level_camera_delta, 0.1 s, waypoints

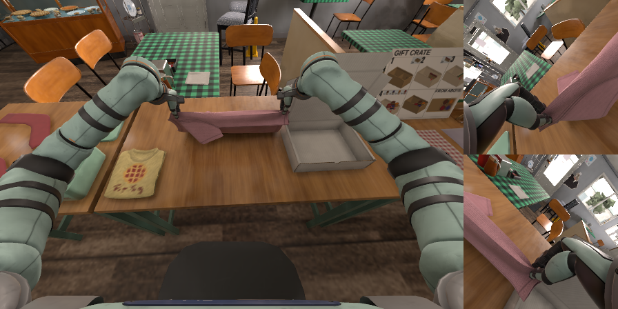R 186 364 448, 0 100 0, -3 0 100, 0, tips 13 29 105, 18 42 105, 3 40 105. L -194 366 429, 0 100 0, 2 0 -100, 0, tips 13 -30 105, 18 -42 106, 3 -43 106. Base. Head 0 47. Camera 544, 0 82 57, 100 0 0

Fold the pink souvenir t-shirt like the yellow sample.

R500503500505500500500t504534483i497479489m502490494 L500501500506500500500t504466482i497522487m501511494 B500501500
